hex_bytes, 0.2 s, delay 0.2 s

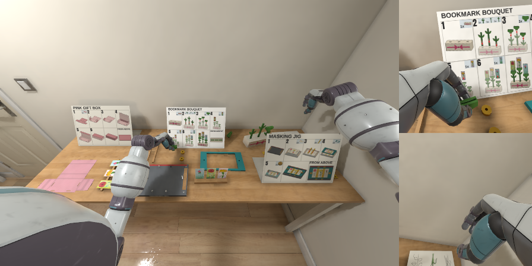R 651 423 706, 17 94 30, 35 -34 87, 36, tips 21 29 153, 30 86 155, 6 86 154. L -185 672 617, 46 88 10, 12 5 -99, 9, tips 21 -42 153, 28 -72 154, 5 -71 154. Base. Head 19 42. Camera 753, 0 66 75, 100 0 0

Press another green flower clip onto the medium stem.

800800800800800800B1080080080080080080080080080096E7D471C80E7FD7E5FFF800800800800800800800800800800800800800800
